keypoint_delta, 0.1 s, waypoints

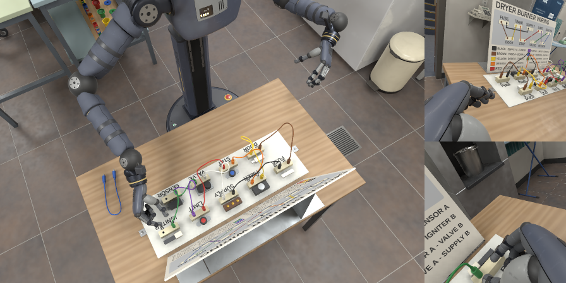R -215 1068 267, 73 57 -38, -52 10 -85, 9, tips 15 30 124, 15 65 126, 6 43 74, -10 40 66, -22 39 60. L 310 990 811, -76 59 -27, -27 9 96, 96, tips 15 12 123, 21 -106 124, 4 -106 125, -13 -107 122, -28 -104 102. Camera 1131, -4 89 46, 100 4 0

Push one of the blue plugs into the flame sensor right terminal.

R472469519476526496468522490t500500500i499500500m500500500r500500500l500500500 L500499500500501500501503500
